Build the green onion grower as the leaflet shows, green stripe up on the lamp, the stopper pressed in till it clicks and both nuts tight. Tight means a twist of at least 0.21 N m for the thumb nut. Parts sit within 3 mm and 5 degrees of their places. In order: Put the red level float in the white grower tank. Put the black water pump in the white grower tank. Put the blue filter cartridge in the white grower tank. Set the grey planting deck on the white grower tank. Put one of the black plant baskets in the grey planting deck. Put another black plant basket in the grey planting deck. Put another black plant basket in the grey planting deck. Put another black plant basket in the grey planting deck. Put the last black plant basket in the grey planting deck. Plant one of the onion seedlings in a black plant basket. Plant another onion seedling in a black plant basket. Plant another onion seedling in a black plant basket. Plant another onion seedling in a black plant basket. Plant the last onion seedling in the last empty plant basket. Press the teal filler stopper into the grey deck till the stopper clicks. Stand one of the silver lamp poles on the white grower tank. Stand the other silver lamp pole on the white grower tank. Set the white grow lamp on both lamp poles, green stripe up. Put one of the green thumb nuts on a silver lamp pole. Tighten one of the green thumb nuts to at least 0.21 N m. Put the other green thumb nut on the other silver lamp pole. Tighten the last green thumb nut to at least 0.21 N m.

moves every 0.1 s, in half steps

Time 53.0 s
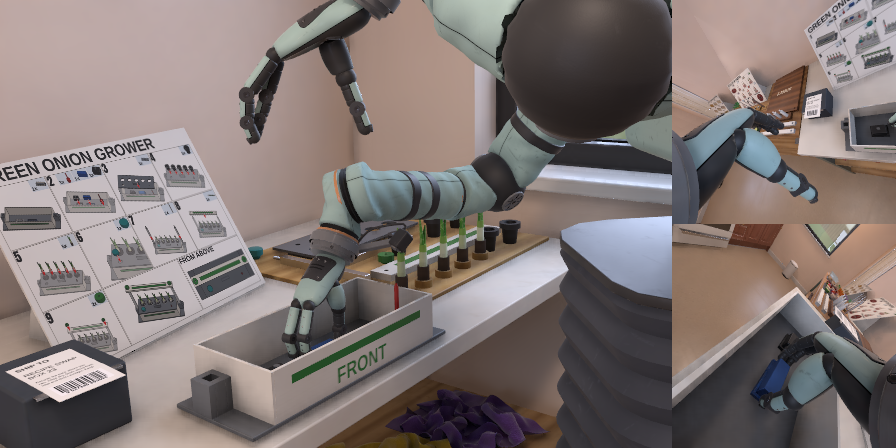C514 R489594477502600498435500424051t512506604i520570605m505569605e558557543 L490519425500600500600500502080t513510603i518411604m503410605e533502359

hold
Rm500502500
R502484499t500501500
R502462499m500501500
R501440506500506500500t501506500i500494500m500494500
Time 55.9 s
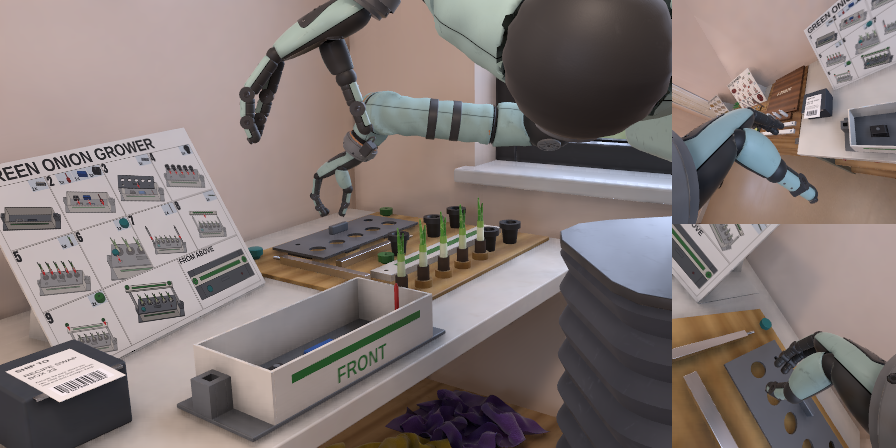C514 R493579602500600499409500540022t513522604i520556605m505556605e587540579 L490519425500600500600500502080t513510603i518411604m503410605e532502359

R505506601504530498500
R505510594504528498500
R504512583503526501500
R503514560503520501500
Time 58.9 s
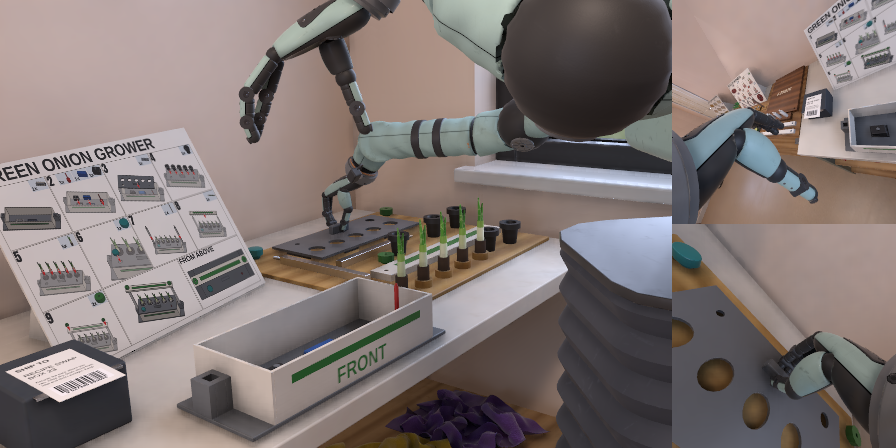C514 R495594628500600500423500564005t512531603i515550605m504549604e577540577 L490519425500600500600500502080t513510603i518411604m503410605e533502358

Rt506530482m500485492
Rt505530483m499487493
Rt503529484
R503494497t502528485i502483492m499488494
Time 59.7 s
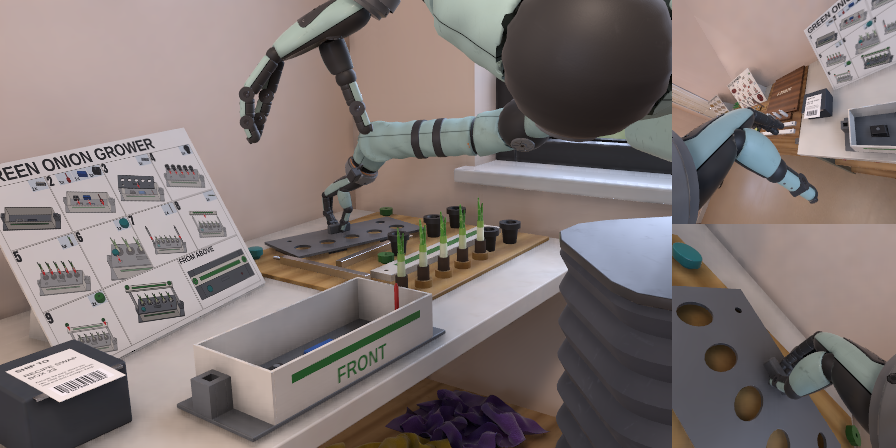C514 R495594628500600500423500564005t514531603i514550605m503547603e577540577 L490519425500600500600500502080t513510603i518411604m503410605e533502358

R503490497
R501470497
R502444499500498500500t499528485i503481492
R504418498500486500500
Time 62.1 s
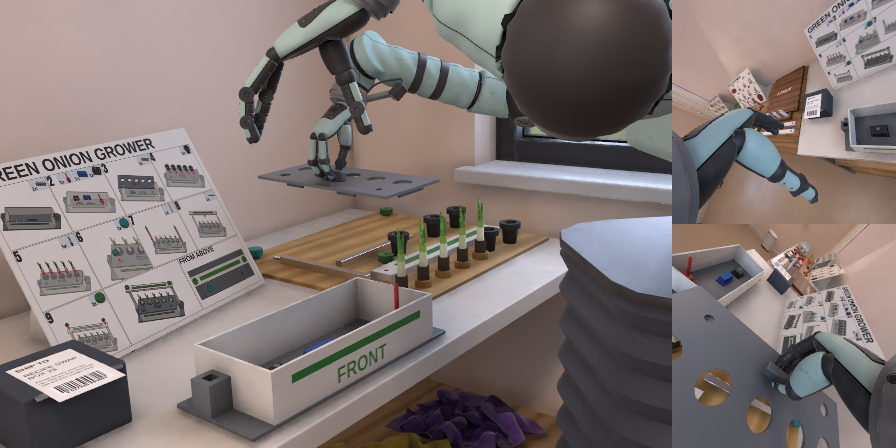C514 R495555563503600504424505435006t510530603i519548605m505550604e580530583 L490519425500600500600500503080t513510603i518411604m503410605e533502359

R502492420499462498500
R503492422500462500500
R503494422500462500500t507524489i498489495
R503496422499462498500
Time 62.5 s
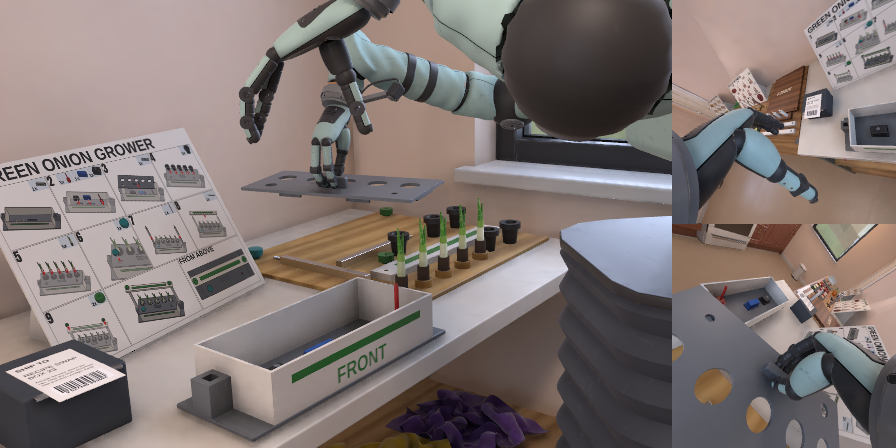C514 R495555547502600505446506416006t511530603i519548605m505550604e573531581 L490519425500600500600500503080t513510603i518411604m503410605e533502359

R503496422499462498500
R505496421500462500500e456510474
R506496419500464500500t505526487i498487494m500489494e454512470
R504496420502464499500e451506469
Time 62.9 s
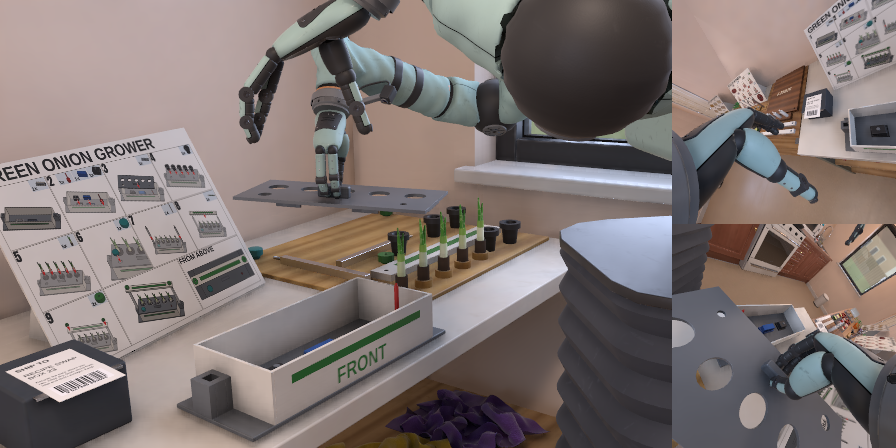C514 R496555530501600506472507404006t513530604i519549605m505548604e564532576 L490519425500600500600500503080t513510603i518411604m503410605e533502359

R500496421502464499500e448504466
R500494421500464500500e448504462
R503496422500462500500t504527486
R503496422500462500500
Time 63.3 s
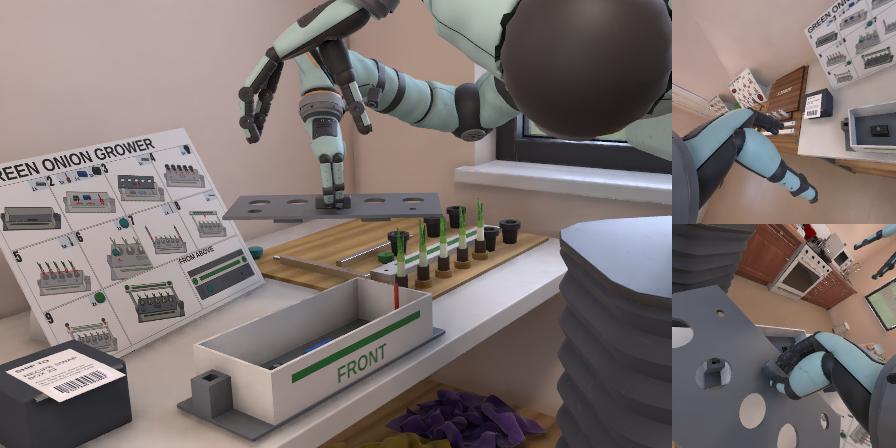C514 R495555513500600508501508400006t513530603i519549605m506548604e553533568 L490519425500600500600500503080t513510603i518411604m503410605e533502359

R502496425501464502500
R502496425501464502500
R503496422500464500500
R503496422502464499500e453500438
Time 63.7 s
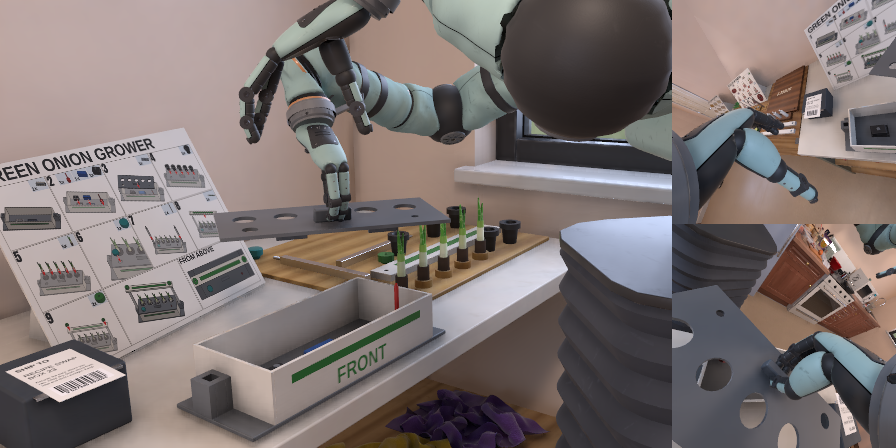C514 R495555496497600508529508405006t513530603i519549605m506549604e542532558 L490519425500600500600500503080t513510603i518411604m503410605e533502359

R503496427503464501500
R502502429501464502500
R503510433501464502500
R505522441501464502500
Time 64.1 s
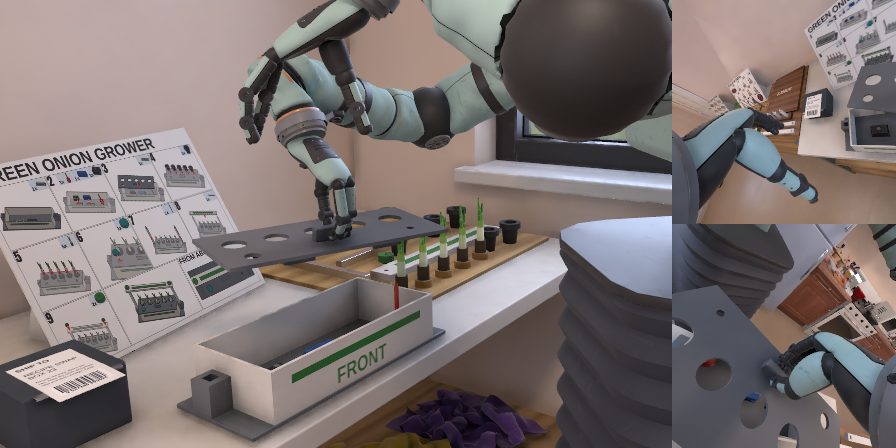C514 R495558481495600508554510417006t513530603i519549605m506549604e533532544 L490519425500600500600500503080t513510603i518411604m503410605e533502359

R505528452499466503500
R504518474499480503500
R504504494500494500500
hold
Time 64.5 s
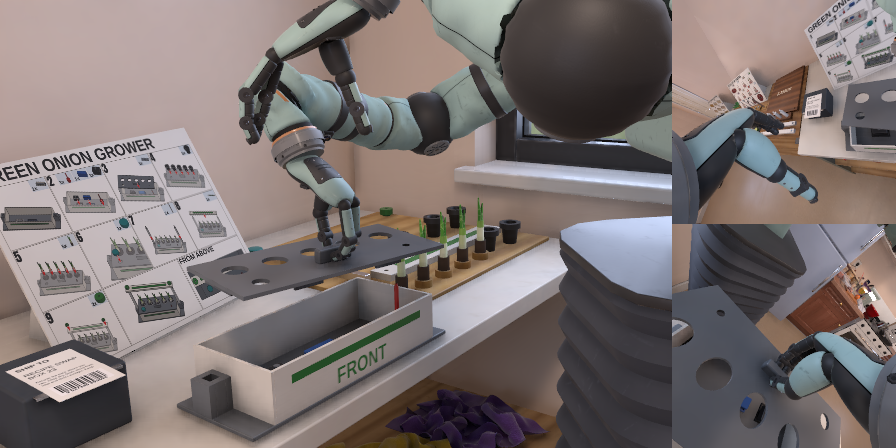C514 R495562476494600507565509424006t513530603i519549605m506549604e531533537 L490519425500600500600500502080t513510603i518411604m503410605e533502359

hold
R503494501501500502500t504527486i498486494m498488494
hold
R502512495500494500500
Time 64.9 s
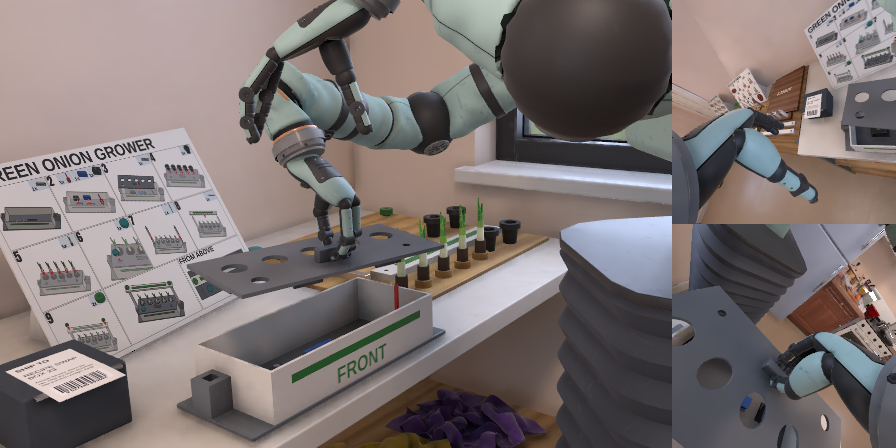C514 R495562476493600507565510425006t513530603i520549605m503548604e531533537 L490519425500600500600500502080t513510603i518411604m503410605e533502358

R503540488500482500500t504528485m501489494
R503548488501478502500e506526464
R501536493501484502500
R502520495501492502500
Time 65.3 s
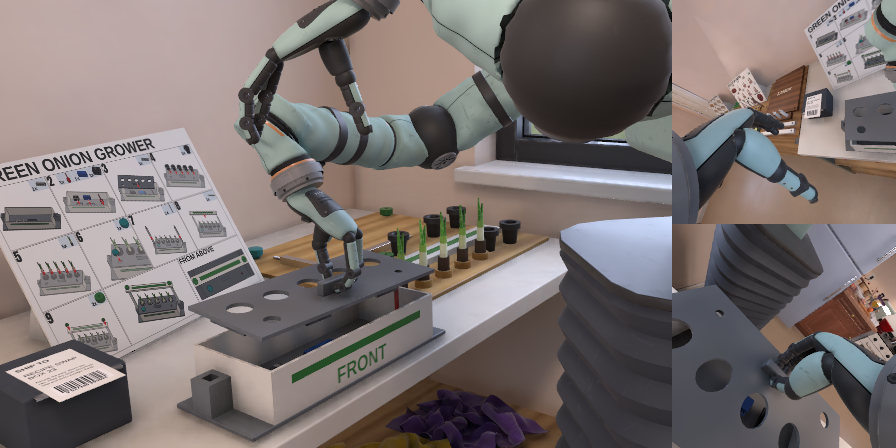C514 R495572474492600507574510434006t513530603i520549605m505549604e532537531 L490519425500600500600500502080t513510603i518411604m503410605e533502359

hold
hold
hold
hold
hold
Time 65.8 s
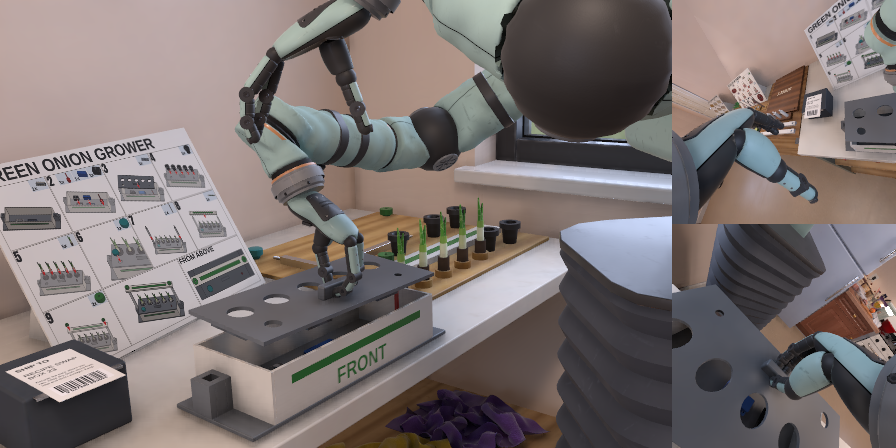C514 R495572473492599507575511434006t513530603i520549605m505549604e532538530 L490519425500600500600500502080t513510603i518411604m503410605e533502358

R501496502t504527486
R502498504
hold
hold
hold
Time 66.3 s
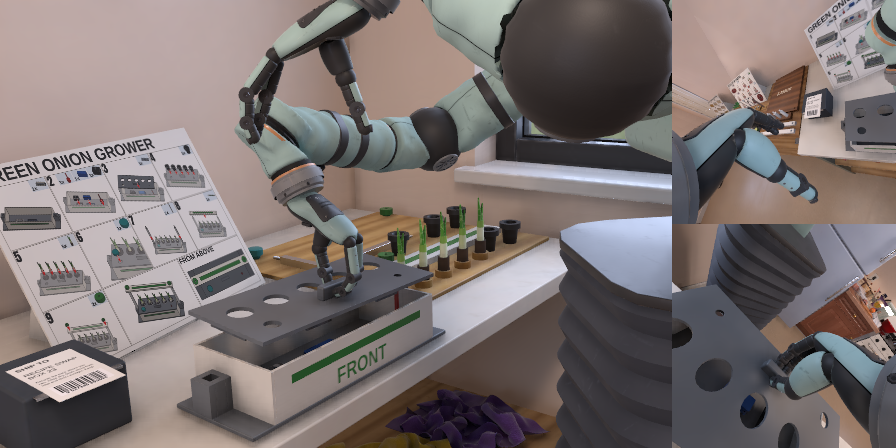C514 R495573474492599507575511434006t513530603i520549605m505549604e532538530 L490519425500600500600500502080t513510603i518411604m503410605e533502358

R503498501498496496500
R501498502495494493500
R501496502496496495500
R503496501498498496500
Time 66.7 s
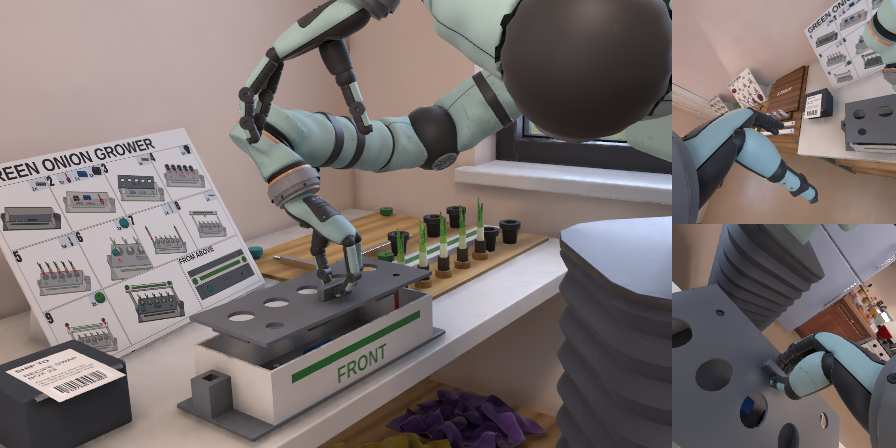C514 R495573474495600504577506436006t513530603i520549605m505549604e532537530 L490519425500600500600500502080t513510603i518411604m503410605e533502358

hold
hold
R503500501
R503506503
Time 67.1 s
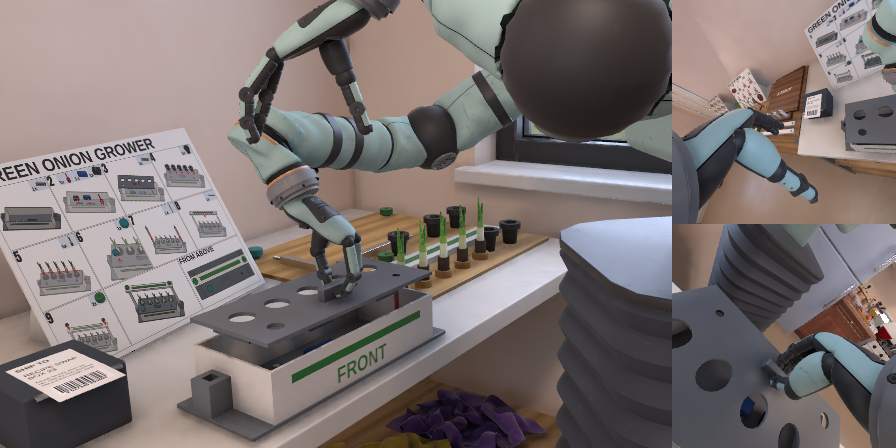C514 R495573474496600504577505437006t513530603i520549605m505549604e532537529 L490519425500600500600500502080t513510603i518411604m503410605e533502358

R503512503
R503514501
R504516498
R504516500
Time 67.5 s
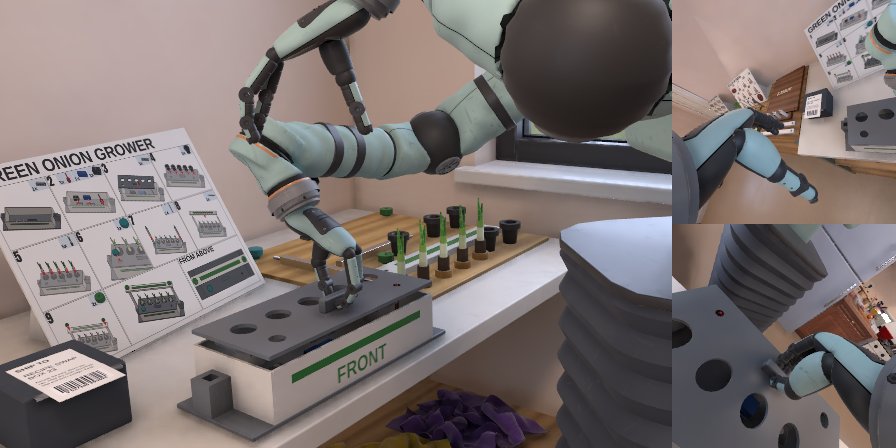C514 R495577474496600504577505437006t513530603i520549605m505549604e533539529 L490519425500600500600500502080t513510603i518411604m503410605e533502358

R503512501
R502508499
hold
R503498501
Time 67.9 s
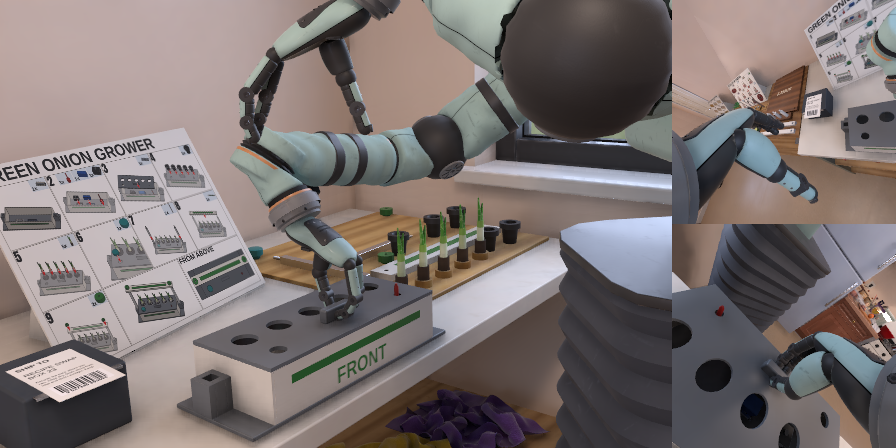C514 R495580474496600504577505437006t513530603i520549605m505549604e534540528 L490519425500600500600500502080t513510603i518411604m503410605e533502358

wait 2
Rt501515495i499493498m499494498
Rt499500500i500499500m500499500
Rt500499500i500501500m500501500
Rt500499500i500502500m500502500
R501500502t500499500i500502500m500502500
Rt500498500i500503500m500503500
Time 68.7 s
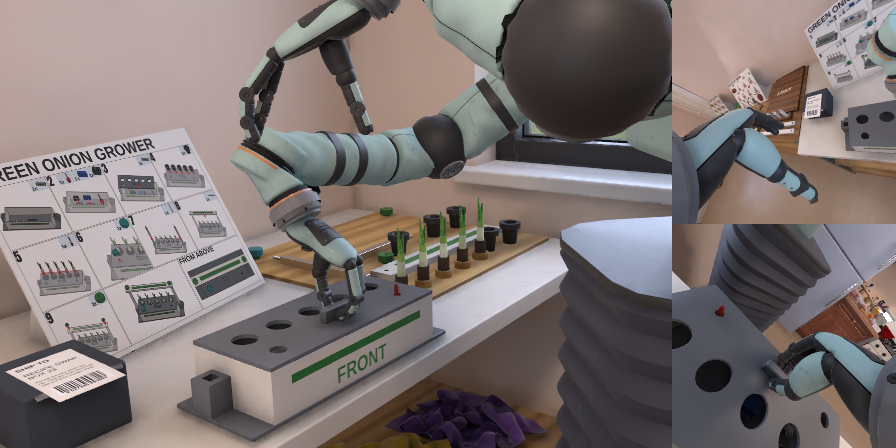C514 R495580474496600504577506437011t513527604i520551605m505551604e534540528 L491519425500600500600500502080t513510603i518411604m503410605e533502359

Rt500496500i500504500m500504500
Rt500497500i500505500m500502500
Ri500505500
hold
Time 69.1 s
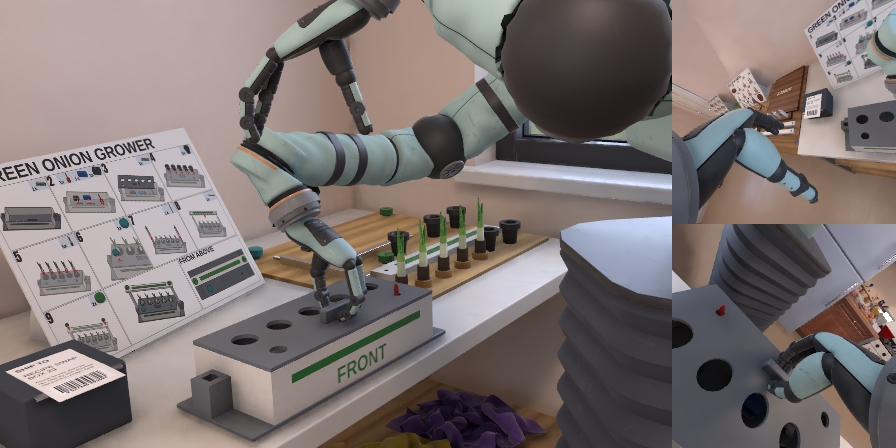C514 R495580474496600504577506437017t513524604i520554604m505554604e534540528 L490519425500600500600500502080t513510603i518411604m503410605e533502359

R503490501i500504501
R503476501
R501470502t500499500i500500501m500501500
R503476501
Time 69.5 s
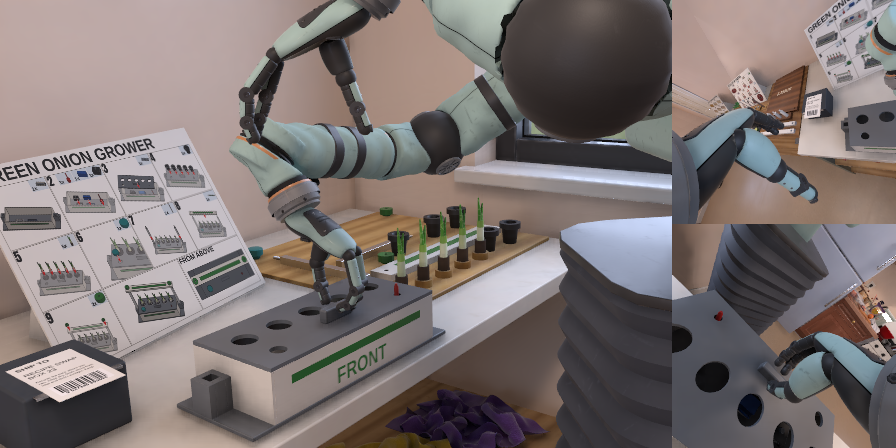C514 R495577474496600504577506437019t513524604i520557605m505554604e533538529 L490519425500600500600500502080t513510603i518411604m503410605e533502359

R503484501m500502501
hold
Rt500499501
hold
hold
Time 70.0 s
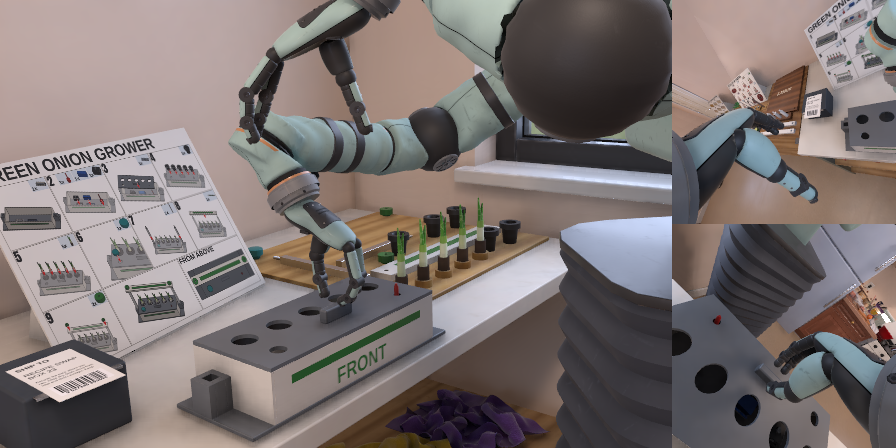C514 R495575474496600504577506437021t512523605i520556606m505556605e532538530 L490519425500600500600500502080t513510603i518411604m503410605e533502359

B500504495
B501515481
R503496497 B502527463
R501496488502498499500 B503536451
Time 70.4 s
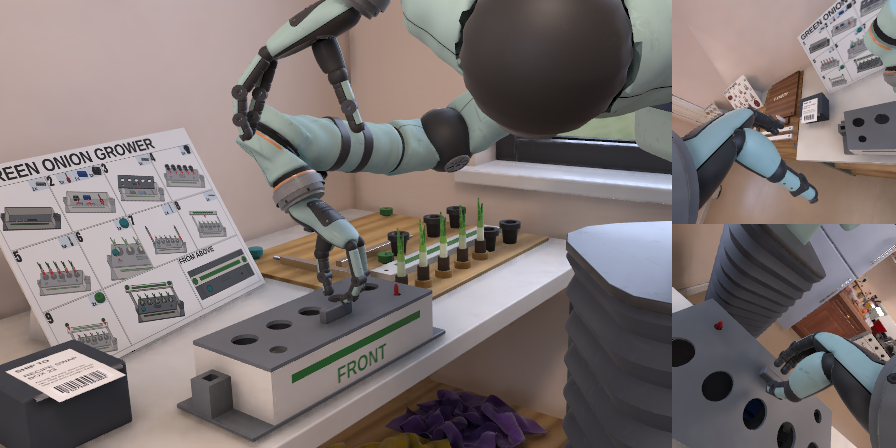C514 R496575476496600504572505431021t512523605i520556606m505556605e536538527 L488518427500600499600500494080t513510603i518411604m503410605e527502357

Rm500501500 B503539448
B502534455
B501523470
hold
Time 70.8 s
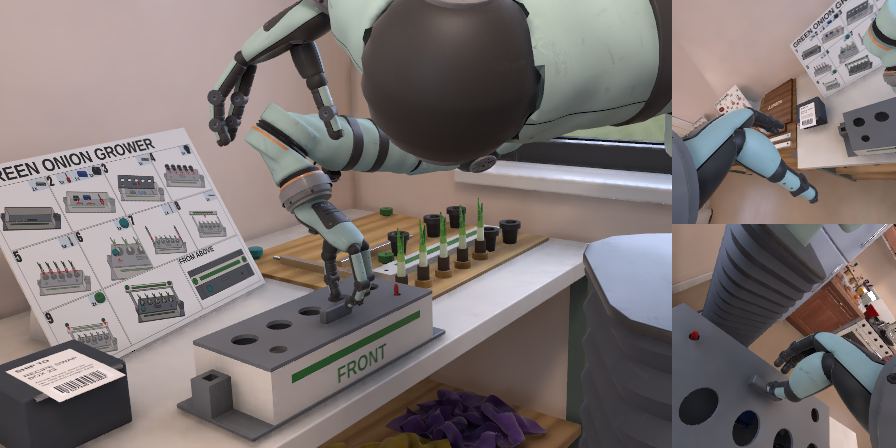C514 R498575472497600506564506424021t512523605i520556606m505556605e545537521 L484519424500600501599500483080t513510603i518411604m503410605e513502354

hold
hold
hold
hold
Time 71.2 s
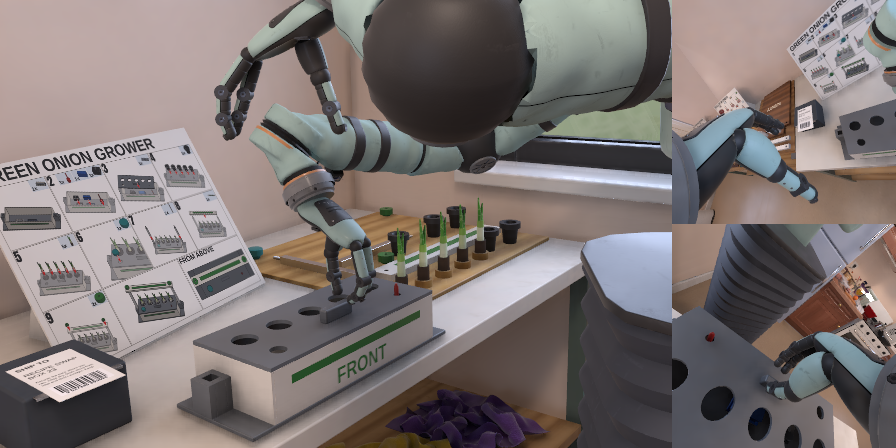C514 R498575476497600504564505423021t512523605i520556606m505556605e545537522 L485518428500600500599500483080t513510603i518411604m503410605e513502354

hold
hold
hold
hold
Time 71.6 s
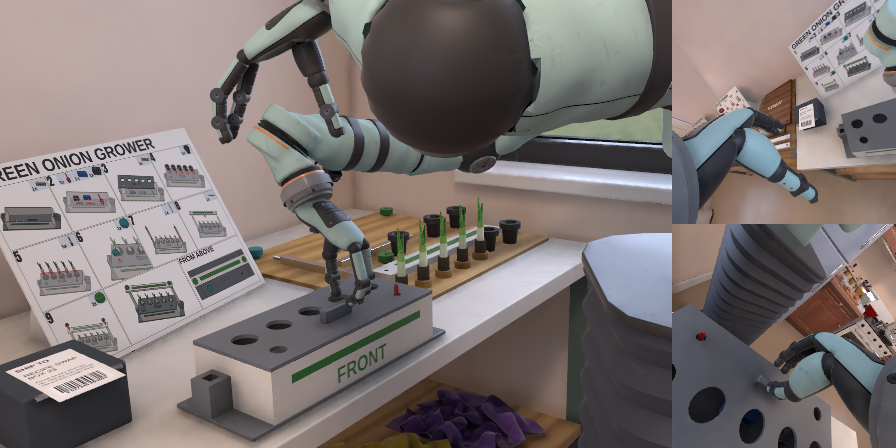C514 R498575474497600505564506424021t512523605i520556606m505556605e545537521 L484519426500600500599500483080t513510603i518411604m503410605e513502353

hold
R507486516500508500500t500497500i500503500m500503500
R510476533500516500500t500491500i500509500m500508500
R517476558498524501500t500486500i500514500m500514500
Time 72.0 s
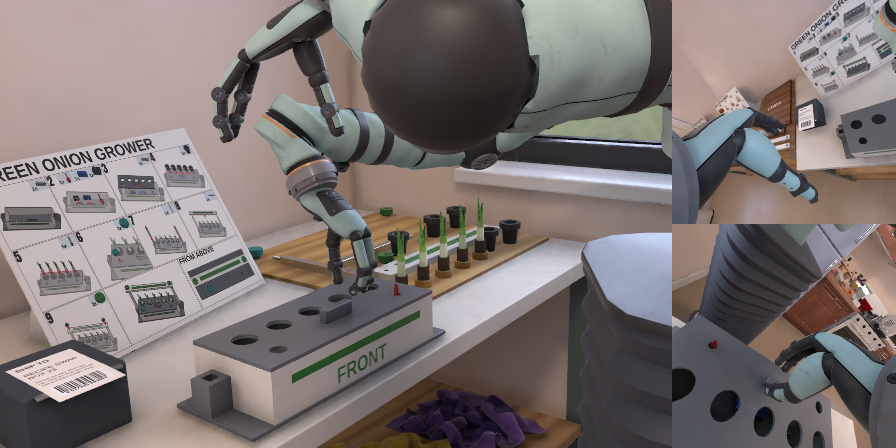C514 R499572480497600505558506418031t512518605i520561606m505561605e547537526 L484519427500600500599500483080t513510603i518411604m503410605e513502354

R522478584497530499500
R523480597499532498500
R522482600499534498500e553498564
R521484598497534499500
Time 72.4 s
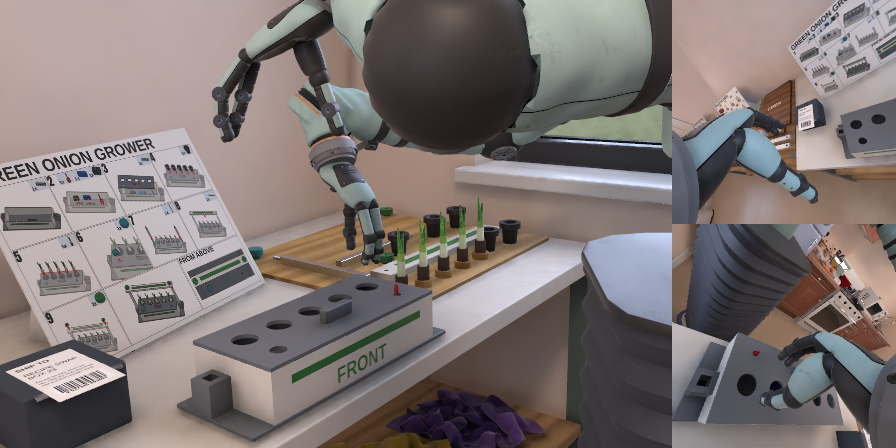C514 R504568501499600504535504406049t512509605i520570606m505571605e558537542 L484519427500600500599500483080t513510603i518411604m503410605e513502353

R522484595499534498500
R521486598499534498500
R521488598500534500500
R520488599500534500500e554490537
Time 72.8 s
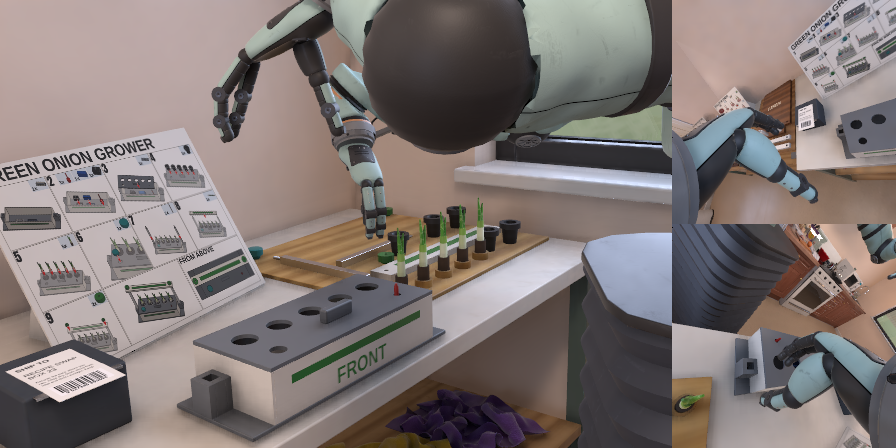C514 R509566523500600503509503400050t512508605i520570606m505571605e572534554 L484519427500600500599500483080t513510603i518411604m503410605e513502353

R520486599500534500500e549490531
R520484599500534500500e548484529
R521484598500534500500e545482528
R521484598500534500500e541482523
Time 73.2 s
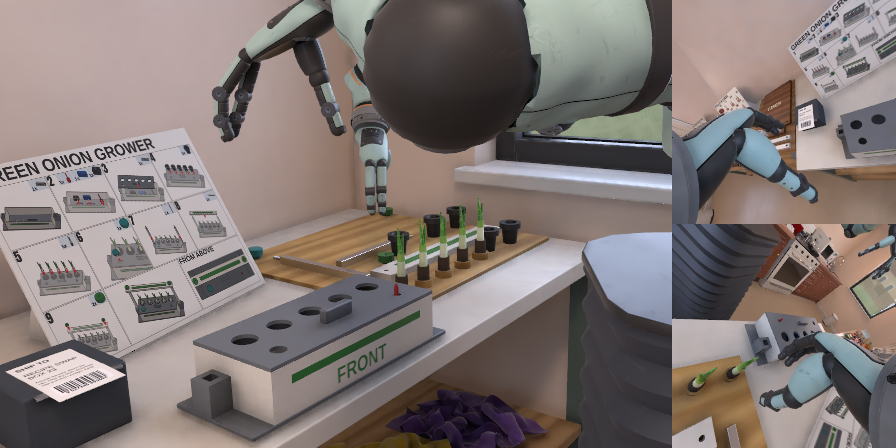C514 R513563545500600502482502402050t512508605i520570606m505571605e583531561 L484519427500600500599500483080t513510603i518411604m503410605e513502354

R521484598500534500500
R521484598500534500500
R520484599500534500500
R519488597500534500500
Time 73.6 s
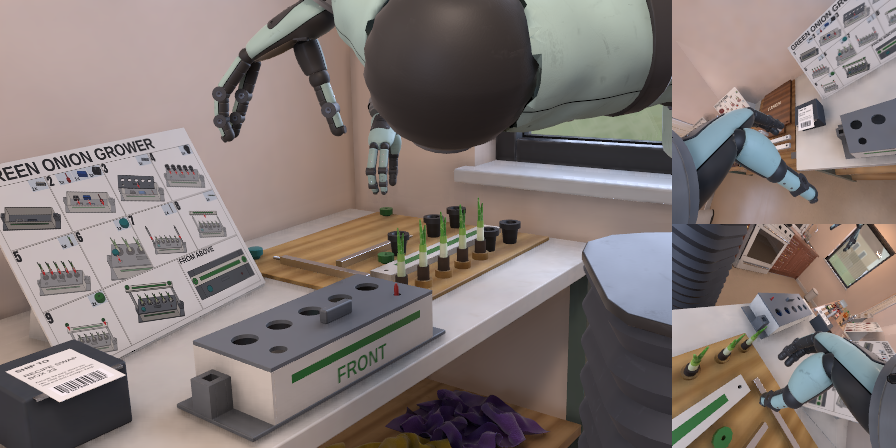C514 R517560568500600500457500410050t512508605i520570606m505571605e591526565 L484518427500600500599500483080t513510603i518411604m503410605e513502354

R520496594501534502500
R521508587503536501500
R520520579502536499500
R516540570500534500500
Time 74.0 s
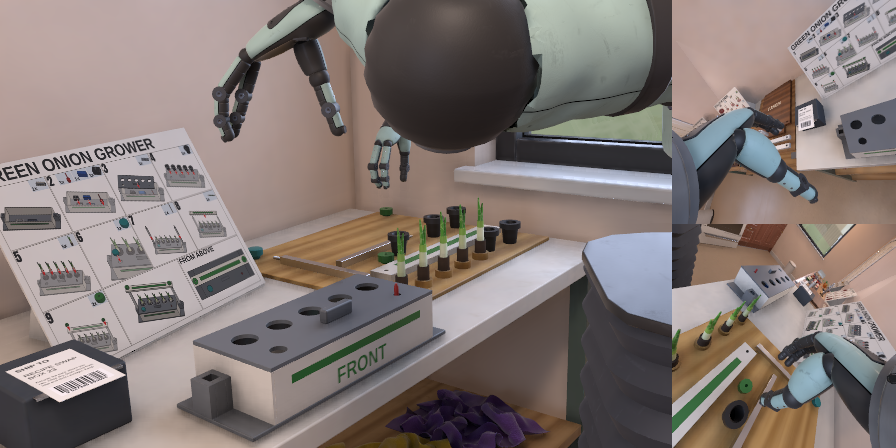C514 R521564587500600499434500425050t512508605i520570606m505571605e594524567 L484518427500600500599500483080t513510603i518411604m503410605e513502353

R513560558501534502500
R509572535503530501500
R507570516503522501500
R505552502503514501500
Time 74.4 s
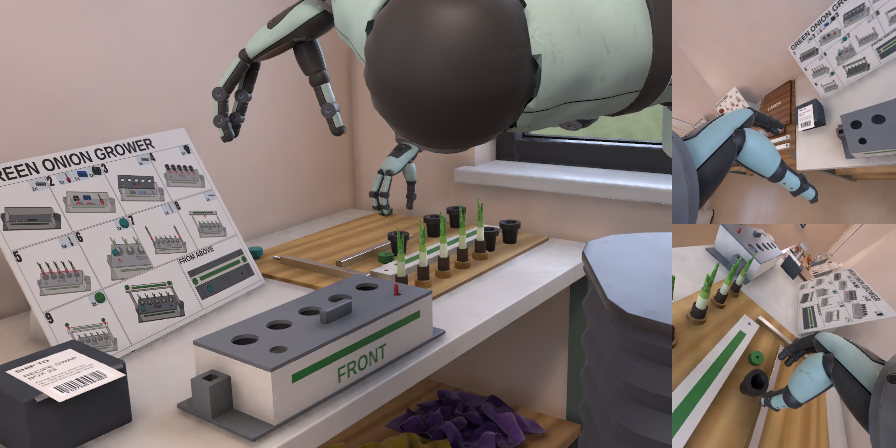C514 R523579594499600499420499440050t512508605i520570606m505571605e594530564 L484519427500600500599500483080t513510603i518411604m503410605e513502353

R505532496502508499500
R503514497
hold
hold
hold
